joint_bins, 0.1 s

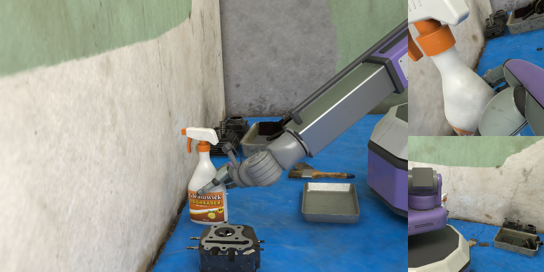R joints -73 59 242 106 67 3, 439 618 113, 67 53 -53, 62 -78 0, 86, tips 15 -3 122, 21 99 121, 4 98 123, -12 98 119, -28 97 101. Torso joints 63. Camera -545 1281 591, 80 -54 -28, -58 -82 -7

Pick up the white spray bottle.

128 128 128 128 128 128 205 128 128 128 128 127 128 128 128 128 128 128 128 128 128 128 128
